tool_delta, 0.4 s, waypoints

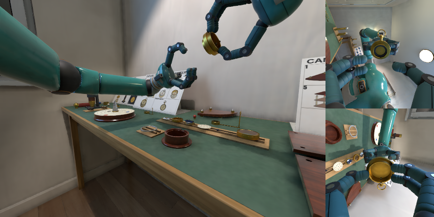R 126 -111 316, -58 41 71, -38 -90 20, 40, tips 0 -29 131, 12 28 130, -12 29 130. L 79 -83 368, 59 -35 -73, -35 -92 17, 46, tips 0 32 130, 12 -31 131, -12 -31 131. Base. Camera 153, 0 17 99, 100 0 0

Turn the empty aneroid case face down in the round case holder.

R499502498498500500485t500516492i500489496m500488495 L504501524495501501501t500501501i500500500m500500500 B500500500
